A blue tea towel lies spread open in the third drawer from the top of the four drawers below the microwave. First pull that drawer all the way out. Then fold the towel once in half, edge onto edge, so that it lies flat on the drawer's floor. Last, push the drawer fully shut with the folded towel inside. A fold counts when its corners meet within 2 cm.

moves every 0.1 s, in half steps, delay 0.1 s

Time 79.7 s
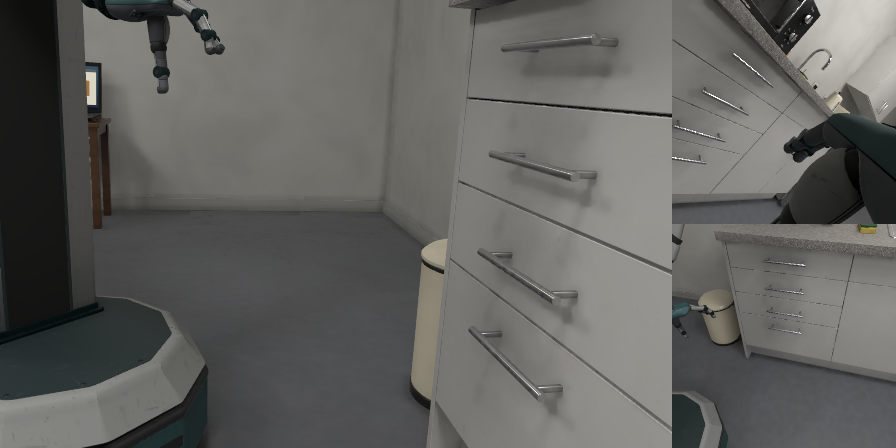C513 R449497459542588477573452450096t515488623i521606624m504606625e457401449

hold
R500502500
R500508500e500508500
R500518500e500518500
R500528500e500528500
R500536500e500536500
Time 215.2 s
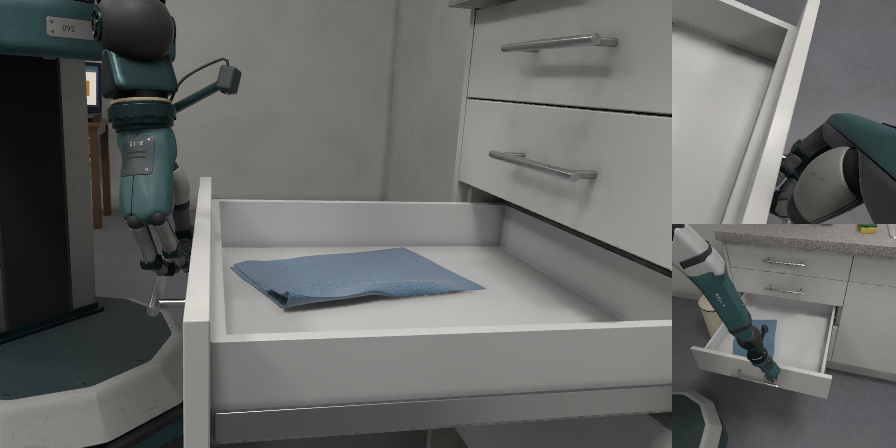C513 R466547404524587542494545411005t514537624i521558626m504557625e432407434

R595500523485488482500t502499500
R595500523485488482500
R595500523484490481500
R592500522486490480500i501499499
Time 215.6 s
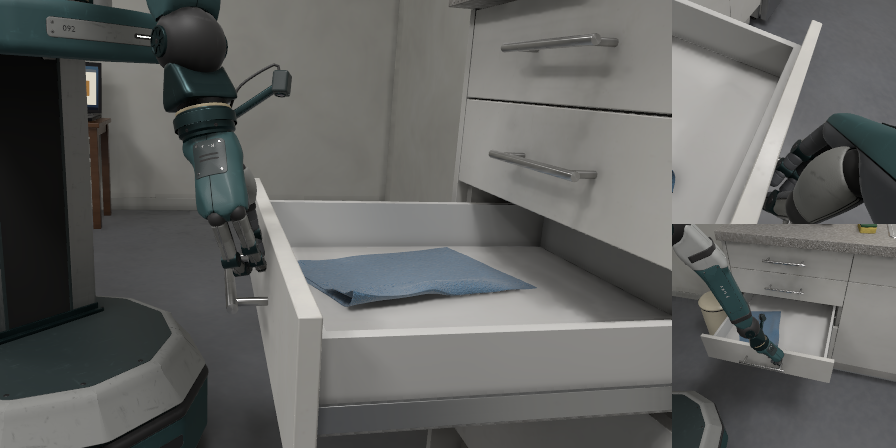C513 R485547408532588535506535406006t516536624i521558626m504557625e440410440

R592500522488490481500t499500500
R592500522488490481500
R595500523488490481500
R593500524491490482500
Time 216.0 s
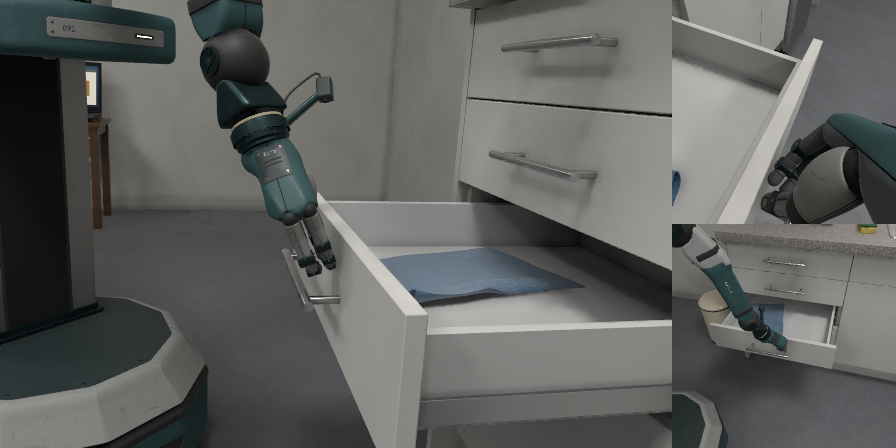C513 R503548411540586530516525405006t515536624i521558625m504557625e448415444

R593500524491492482500
R592502522493492483500
R592502522493492483500
R592500522493490483500i501499500
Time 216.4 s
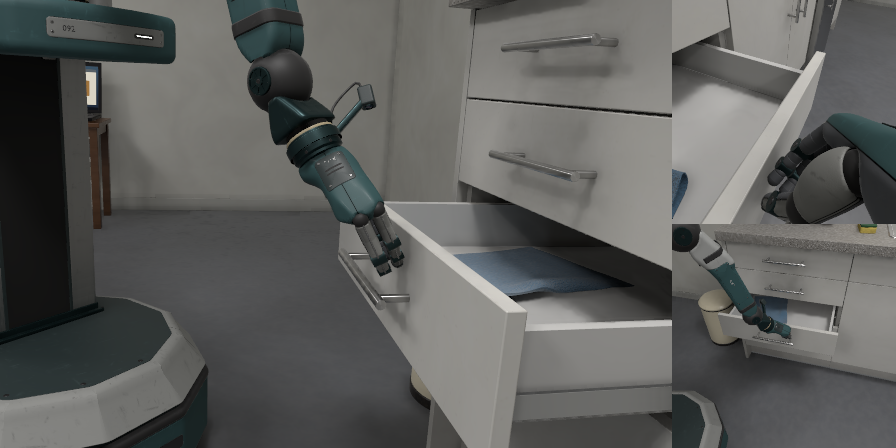C513 R522548415548583528524518405006t515536624i521558625m504557625e454422449

R590500523493490483500
R592500522494492485500
R592502520494492485500i500499501
R592502520494492485500
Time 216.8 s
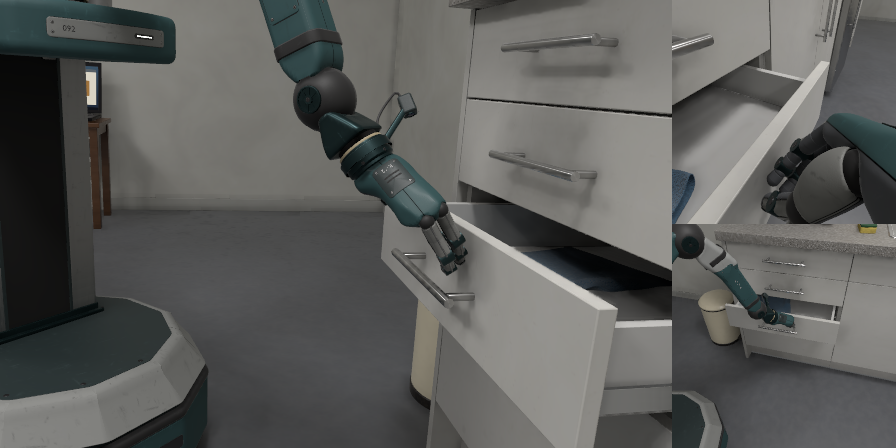C513 R541548420555579528532511406006t515536624i522556625m504557625e460430453

R590502521496494484500
R587502520496494484500i500501500
R580502518497494486500
R568500514498494488500
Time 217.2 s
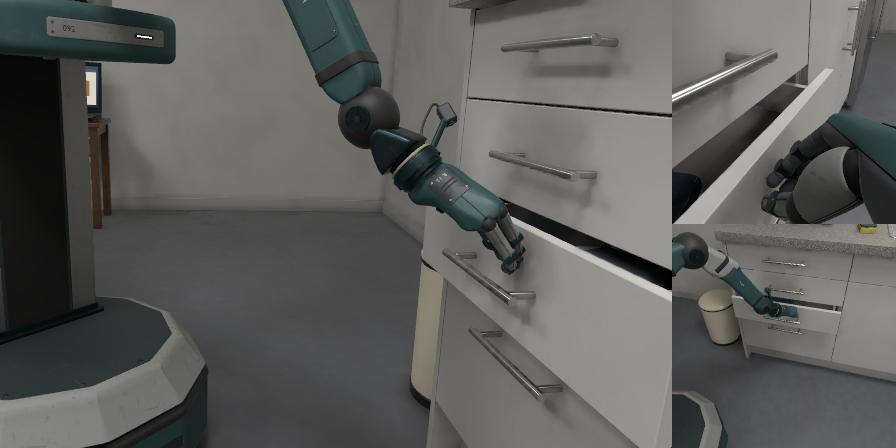C513 R559548423561574529537505407005t515536624i521556625m504557625e464441457

R554500511498496490500
R542500509497498493500i500502500
R526502505498498494500
Ri500501500
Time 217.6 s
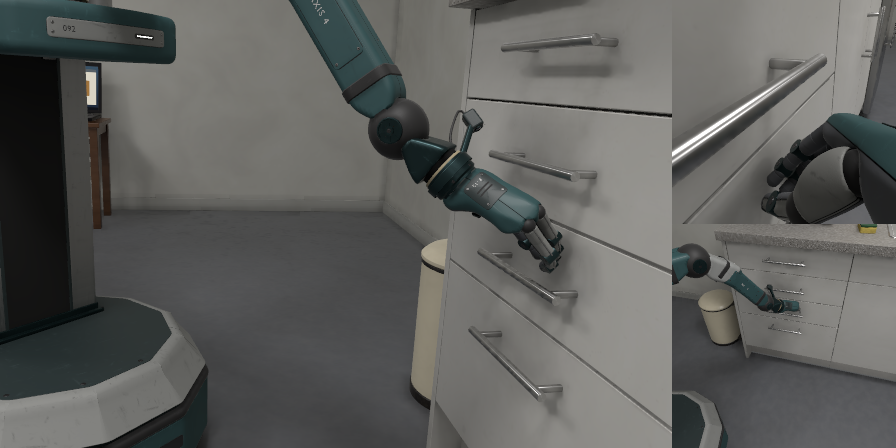C513 R568548426564571529539502408006t515536624i521557625m504557625e465448459

R500500500
hold
R497498499t500494500i500507501m500507500
R483490496501500502500t500483500i500519500m500514500
R462480491500502504500i500522499m500515500
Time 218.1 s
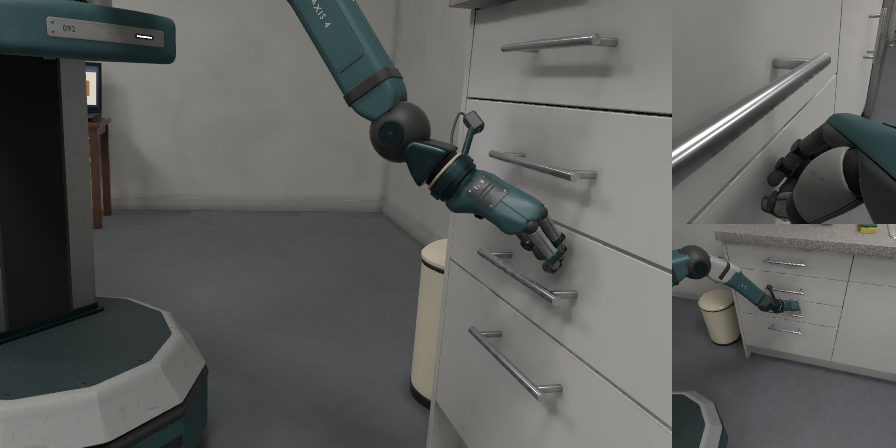C513 R567548425565571529539501408012t515533624i521561626m504560625e465446459

R442470488498502507500i500513499m500511500
R430464484497502510500t500496500i500502500
R425460484498502511500
R428462487498502511500
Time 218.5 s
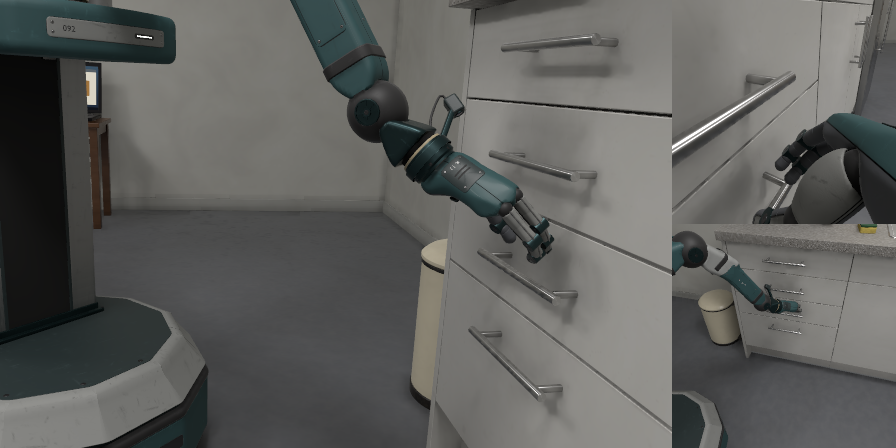C513 R555541423562574527538502407041t515519624i521576625m504574625e462431457

R440470489499502509500
R456478491500502506500
R474488495
hold
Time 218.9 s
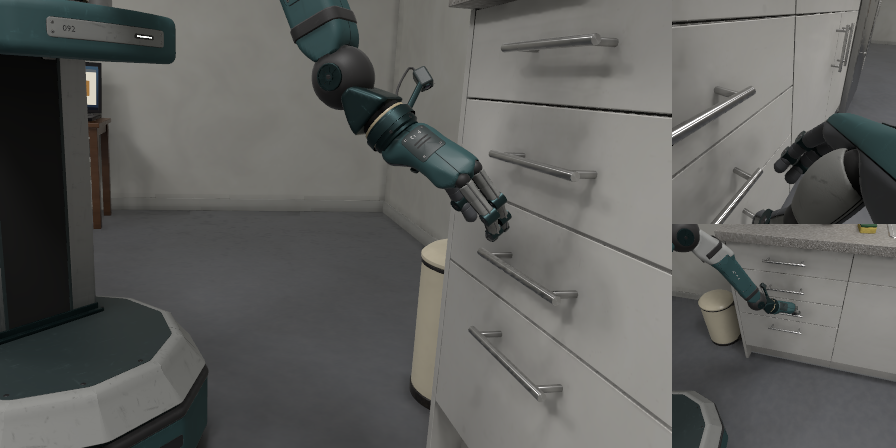C513 R544536420558577525536503407040t515519625i521575625m504574625e458422455

hold
hold
hold
hold
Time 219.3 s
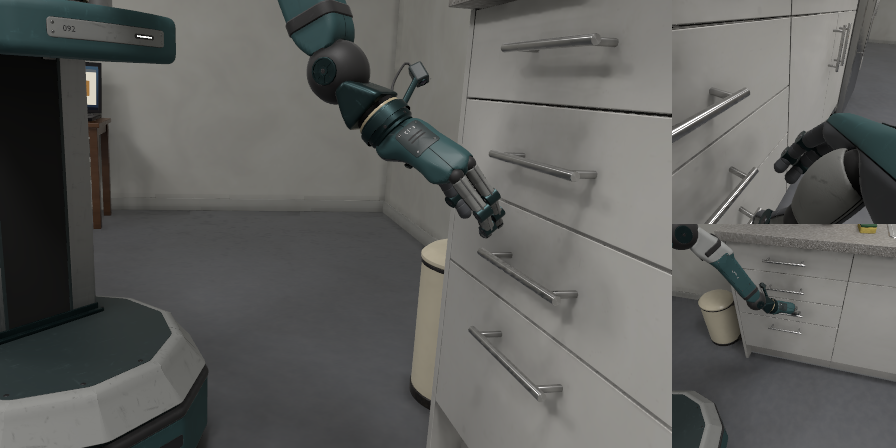C513 R543536420558577525536504407040t515519625i521575625m504574625e458422455

hold
hold
hold
hold
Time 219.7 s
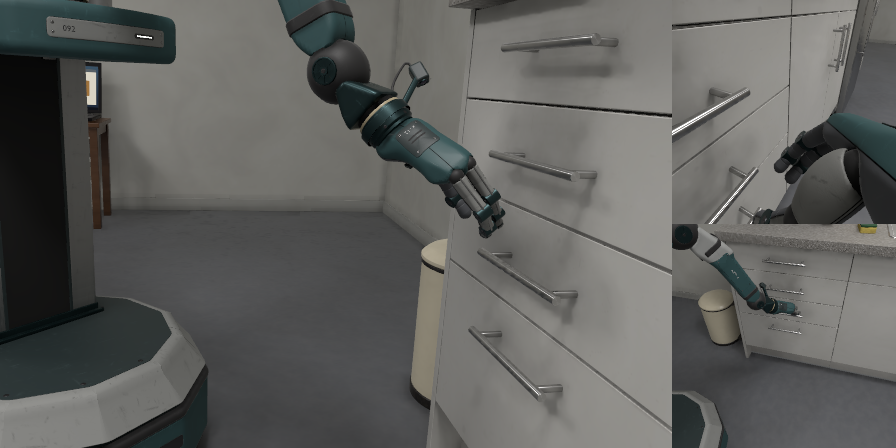C513 R543536420558578525536504407040t515519625i521575625m504574625e458422455

done
